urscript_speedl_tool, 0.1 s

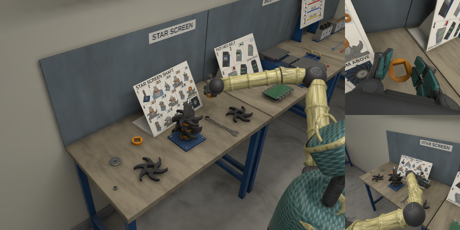R 240 949 1524, 1 62 79, 100 -1 -1, 56. Base. Camera 1062, 0 60 80, 100 0 0

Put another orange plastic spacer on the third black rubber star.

speedl(in_tool([0.003, -0.086, -0.212, 0.09, 0.10, -0.06]), a=5)
rq_move(149)
set_base([0.000, 0.000, 0.00])
